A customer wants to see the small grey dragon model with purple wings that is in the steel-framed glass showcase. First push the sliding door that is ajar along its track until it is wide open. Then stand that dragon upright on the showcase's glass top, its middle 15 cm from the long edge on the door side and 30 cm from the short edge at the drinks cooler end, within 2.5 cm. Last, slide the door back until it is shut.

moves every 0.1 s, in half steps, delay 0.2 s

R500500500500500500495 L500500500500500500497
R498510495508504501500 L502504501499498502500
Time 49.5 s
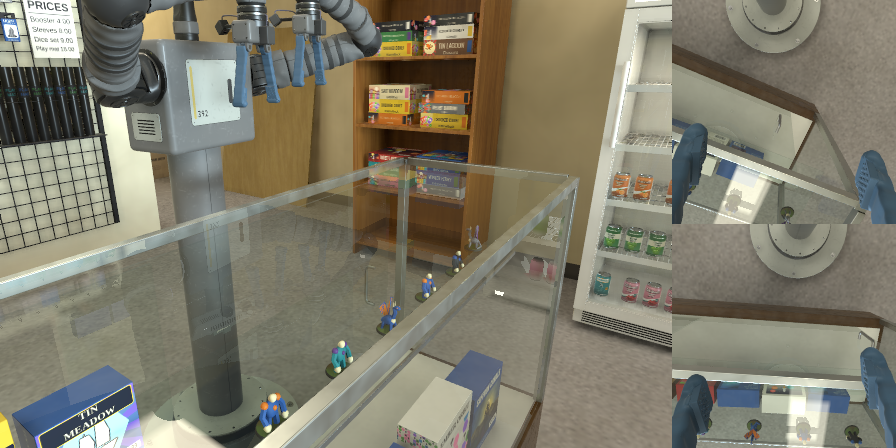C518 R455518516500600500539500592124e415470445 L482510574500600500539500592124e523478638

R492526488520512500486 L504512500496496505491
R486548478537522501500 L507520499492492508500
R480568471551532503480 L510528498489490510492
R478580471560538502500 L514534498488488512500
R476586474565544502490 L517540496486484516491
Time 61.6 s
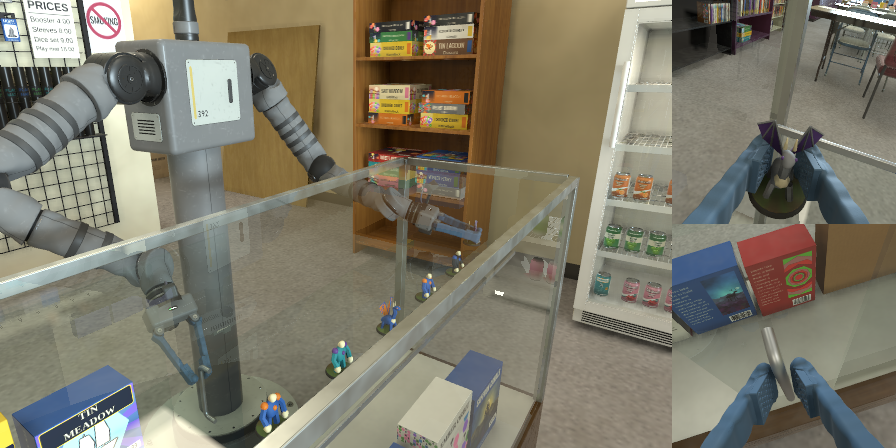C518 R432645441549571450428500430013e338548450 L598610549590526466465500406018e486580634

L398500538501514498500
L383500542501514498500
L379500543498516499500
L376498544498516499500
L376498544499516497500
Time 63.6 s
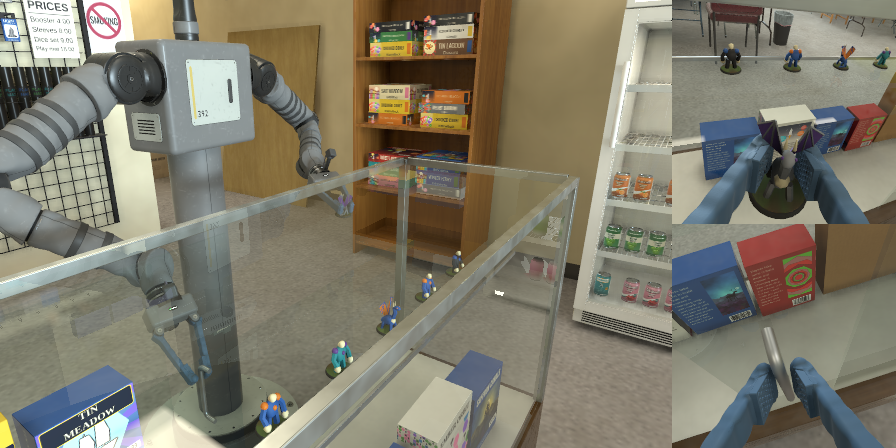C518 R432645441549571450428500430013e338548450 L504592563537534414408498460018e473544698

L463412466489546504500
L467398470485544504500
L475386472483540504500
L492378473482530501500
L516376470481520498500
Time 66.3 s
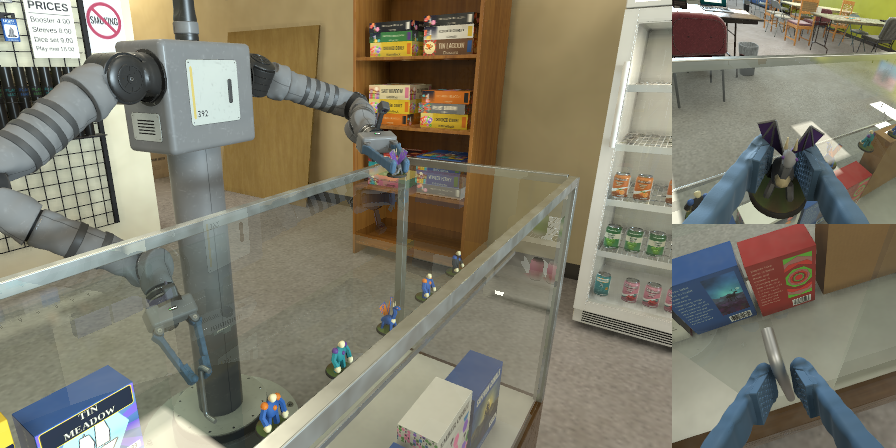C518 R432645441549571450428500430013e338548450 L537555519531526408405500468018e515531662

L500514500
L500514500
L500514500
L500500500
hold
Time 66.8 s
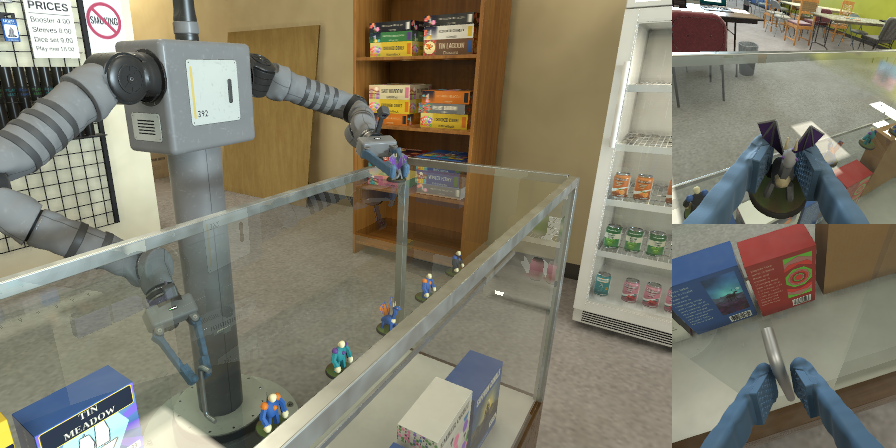C518 R432645441549571450428500430013e338548450 L537558519531525408405500468018e514533662

R500500500
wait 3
L500500500500500500540
L500500500500500500540
L500500500500500500540
L500500500500500500540
L500500500500500500540
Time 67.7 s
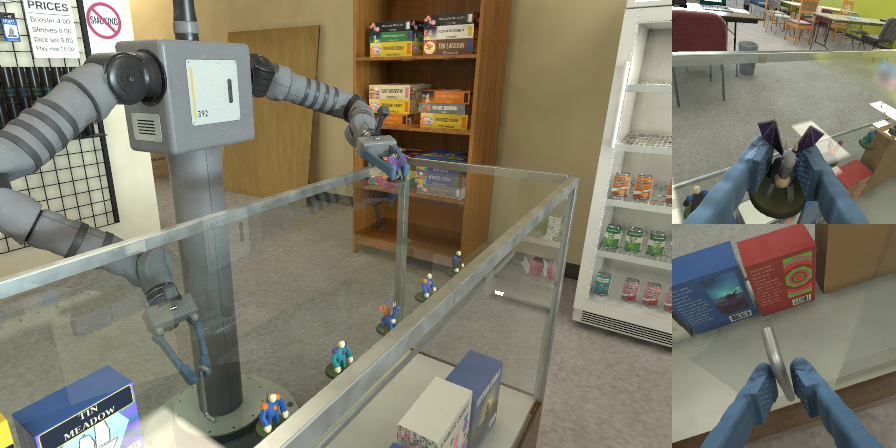C518 R432645441549571450428500430013e338548450 L537558519531526408405500468018e515532662

L498502499500500500540
L500502500500500500525
L500500500
hold
hold
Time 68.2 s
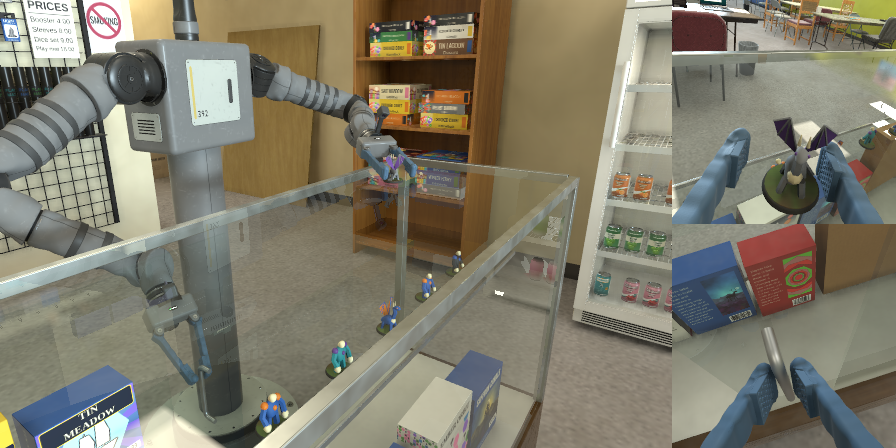C518 R432645441549571450428500430013e338548450 L537558519531526408405500468058e515532662

hold
hold
R503500503 L498498504
R514500522500496500500 L494496519
R531500544500492500500 L487494540
R553502574500486500500 L479490563
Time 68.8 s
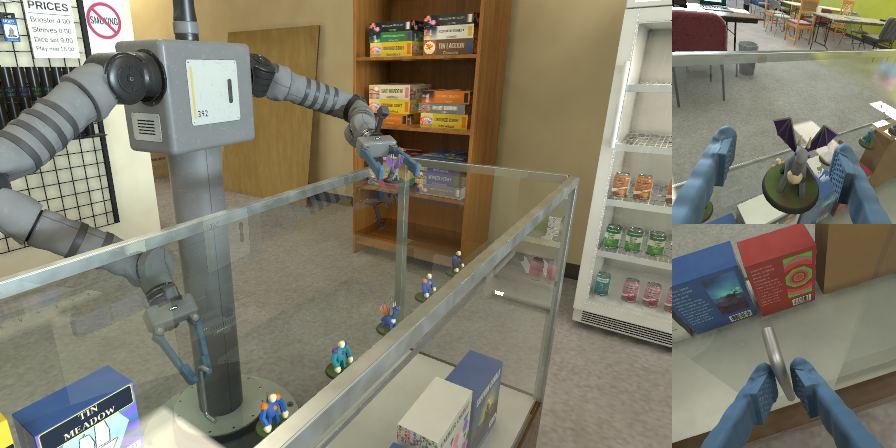C518 R432645441549571450429500430013e338548450 L537558520531526408405500468080e514532663

R570502594501482498500 L476484575
R578502606501480498500 L473468580
R581502610500480500500 L475452576
R582502611502480501500 L477438566
R584502611502478501500 L480432555
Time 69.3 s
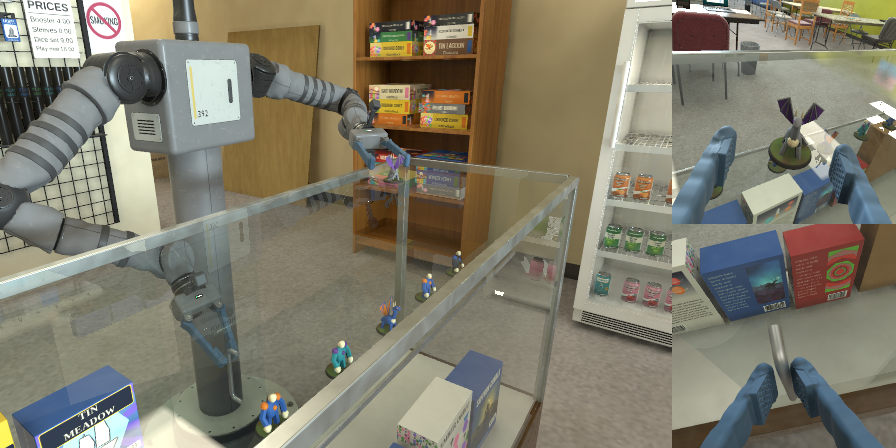C518 R446645460555570455438499422013e344560455 L532552536531526409405500468080e507525679

R584502611503478499500 L487442540
R582500611501478498500 L490458528
R582500611501480498500 L495478515
R582500611500480500500 L498490505
R582500611502480501500
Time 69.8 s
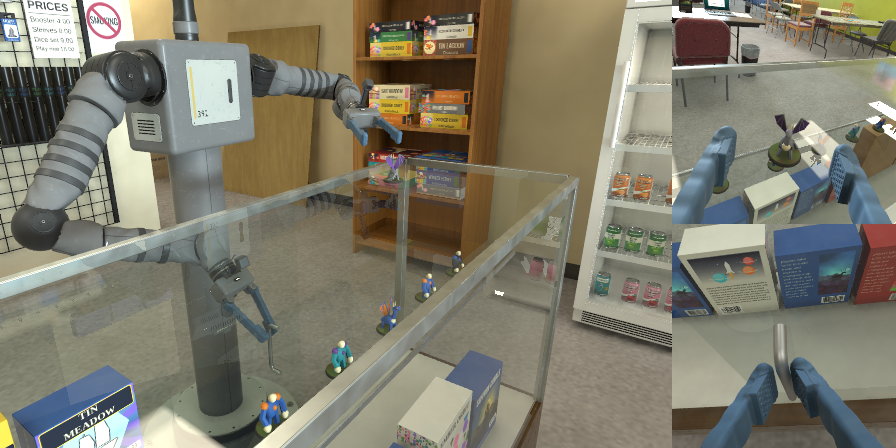C518 R464645484562571465451500413013e357574465 L528541545531526409405500468080e502515688

R582500611502480501500
R581500610503482499500
R581498610501484498500
R581498610501484498500e583528554
R579498609501482498500
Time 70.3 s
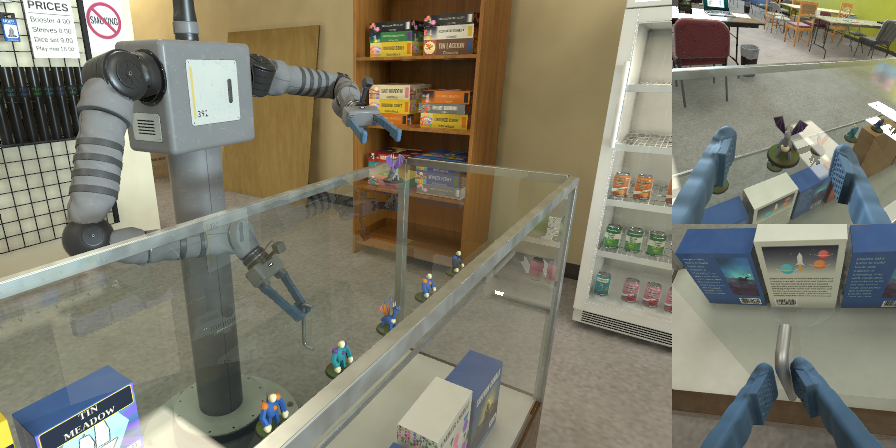C518 R482645508566571474463500407013e373584477 L528540545531526408405500468080e502514688

R581498608501478498500
R581498608500476496500
R581498608501472492500
R581498610502468490500
R579496609502466490500
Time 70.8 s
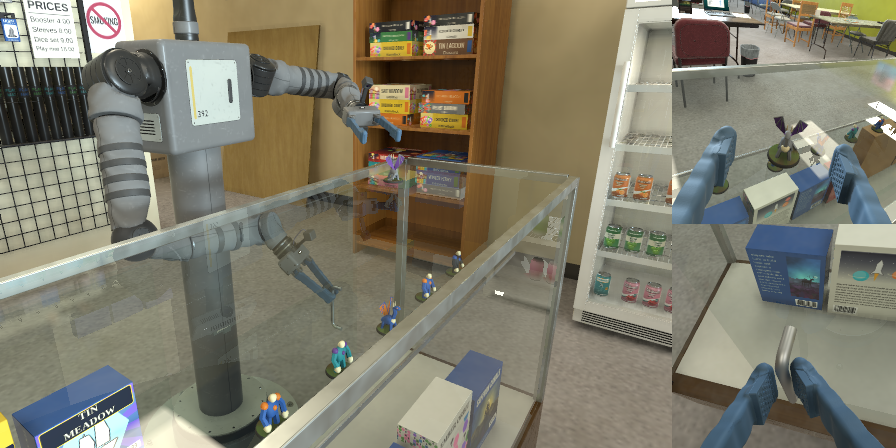C518 R500645532571569485479500402013e392587488 L528540545531526408405500468080e502514688

R580496607500464489500
R580496607500464489500
R580496607502464490500
R578498606501466492500
R576498606501466492500
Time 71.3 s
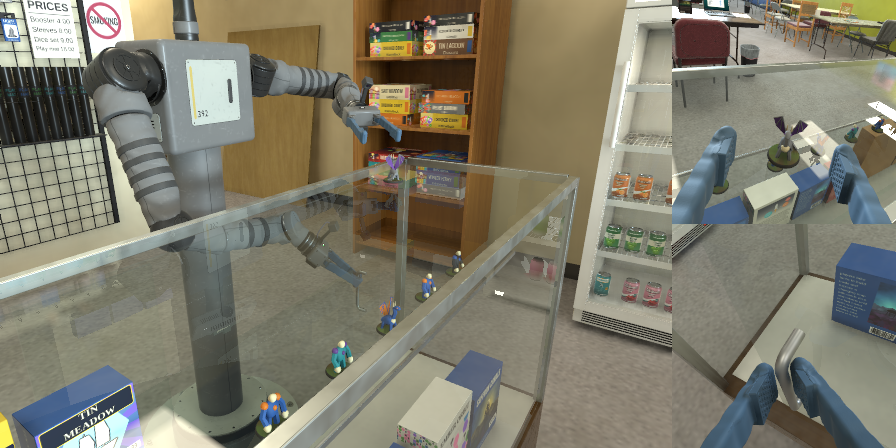C518 R519645557578563505506501400013e411584496 L528540545531526408405500468080e502514688

R573498602501466492500
R567498595501468492500
R554498576501476494500
R539498556501482494500
R525498537500486496500
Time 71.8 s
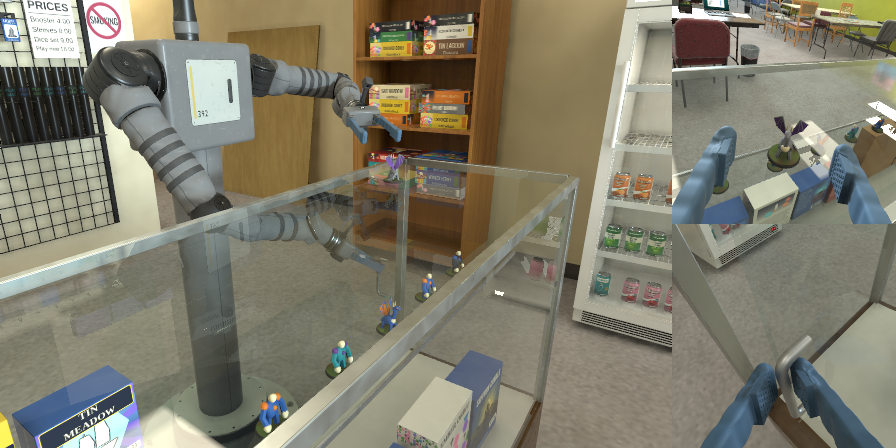C518 R535645579578557525530500405013e429576508 L529540545531526408405500468080e502514688

R516498524502490496500
R510498517
R508500512
R508500512
R506500511
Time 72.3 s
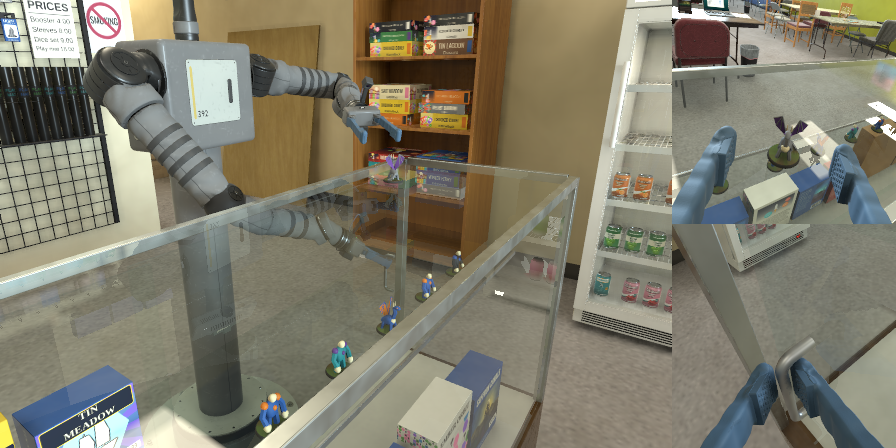C518 R539645584578555530536500407013e432574512 L528540545531526408405500468080e502514688

R504500506
hold
hold
R482490496500500500506
R463480490500500500527
R438470488
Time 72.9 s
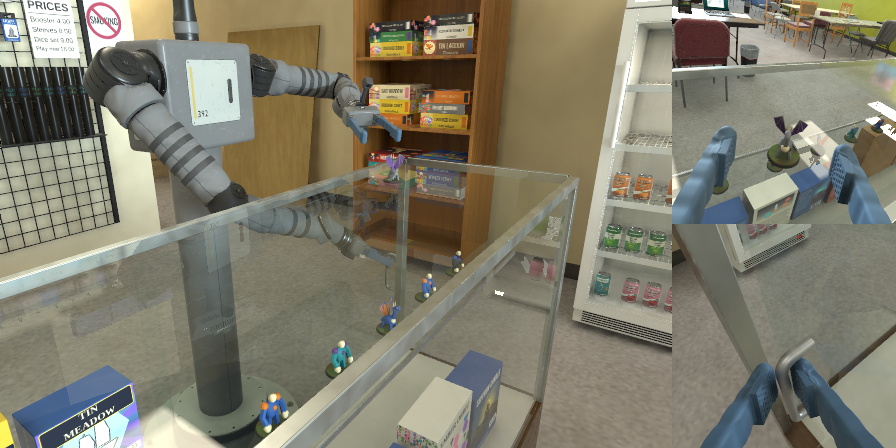C518 R540645586578555530536500407013e433574514 L528540545531526408405500468080e502514688

R419462491500500500540
R410458495500500500529
R408458501500500500523
R420464502
R441474500
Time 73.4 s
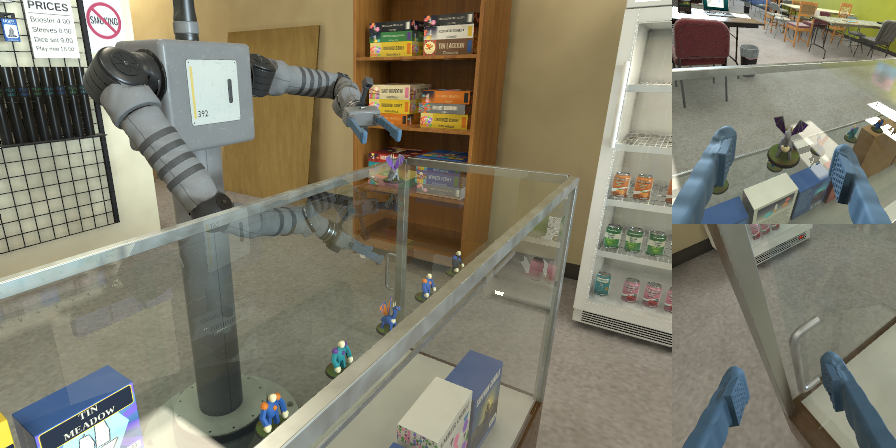C518 R524637585578555531537500407074e423578500 L528540545531526408405500468080e502514688

R468486499
R486496498
hold
hold
hold
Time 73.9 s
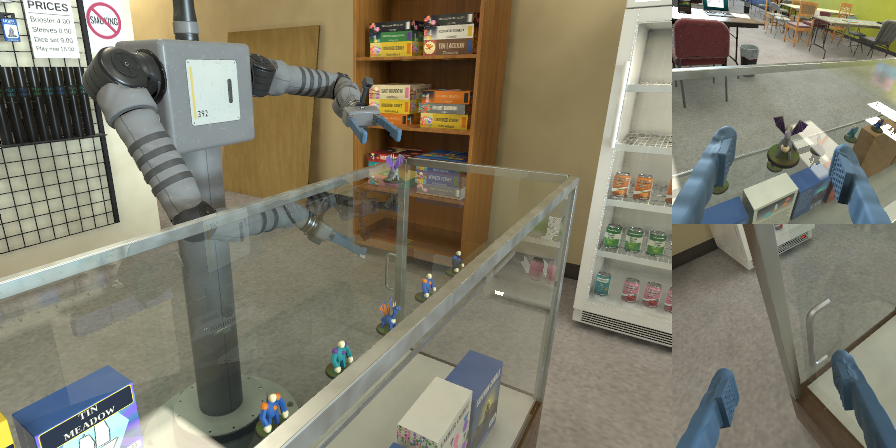C518 R515632585578555531537500407080e419580497 L528540545531526408405500468080e502514688

hold
hold
hold
R498502499
hold
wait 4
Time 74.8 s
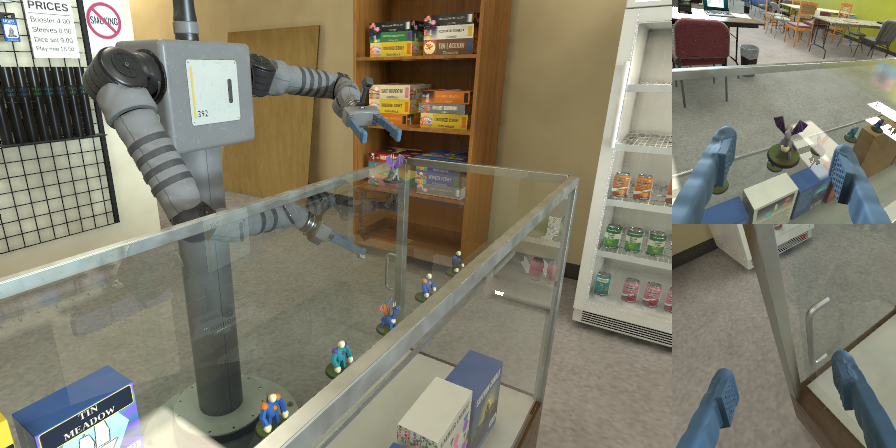C518 R514632585578555531537500407080e418580497 L528540545531526408405500468080e502514688

hold
hold
hold
hold
hold
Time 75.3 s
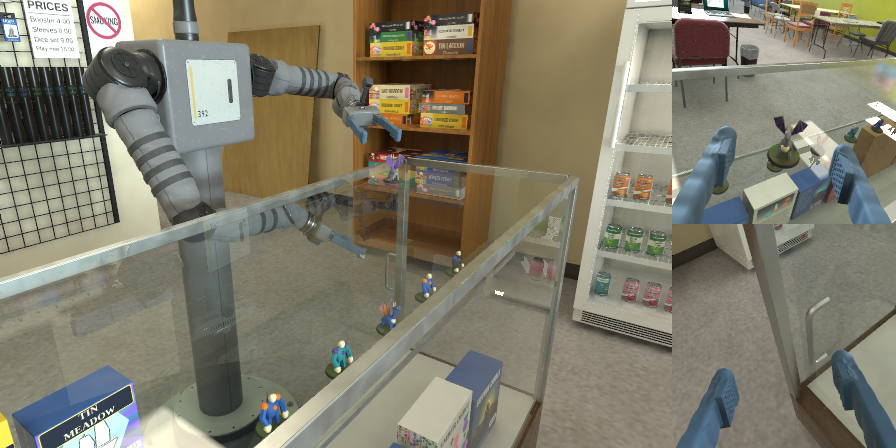C518 R514632585578555531537500407080e418580497 L528540545531526408405500468080e502514688

done
